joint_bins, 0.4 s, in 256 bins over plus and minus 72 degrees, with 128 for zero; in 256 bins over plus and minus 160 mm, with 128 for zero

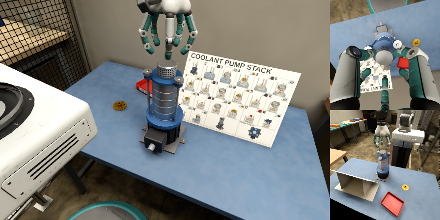R joints 12 6 124 0 51 -43, 461 -86 380, 0 0 -100, 86 52 0, 76, tips 0 -46 146, 43 -14 147, 27 37 147, -27 37 147, -43 -14 147. Torso joints 804. Base. Camera 34 -304 584, 66 33 -68, 48 -88 3

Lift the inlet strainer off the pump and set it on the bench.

128 131 130 128 122 129 123 128 128 128 128 128 128 128 128 128 128 128 128 128 128 128 128 128 128 128
